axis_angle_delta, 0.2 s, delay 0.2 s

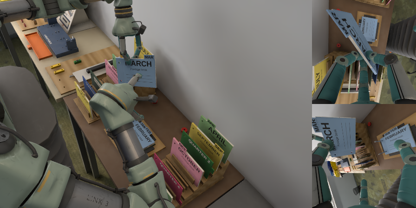R 428 -36 276, 51 54 -67, -68 -22 -70, 138, tips 0 -77 147, 67 38 147, -67 38 147. L 522 104 299, -9 -35 -93, -78 -55 29, 0, tips 0 12 146, 5 -4 146, -5 -4 146. Base. Camera 136 -542 870, 43 53 -73, 81 -58 5

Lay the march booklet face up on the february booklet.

right position: 2.8 5.1 -2.8; rotation: 0.19 -0.65 0.73 15.6; thumb: 0.0 -0.1 -0.1; index: 0.0 0.0 0.0; middle: 0.0 0.0 0.0
left position: -4.1 -2.4 -3.6; rotation: -0.47 0.41 0.78 24.0; gripper: 2.9; thumb: 0.0 -2.6 -1.7; index: -2.9 1.8 -2.7; middle: 2.8 1.7 -2.7
base: 0.0 0.0 0.0
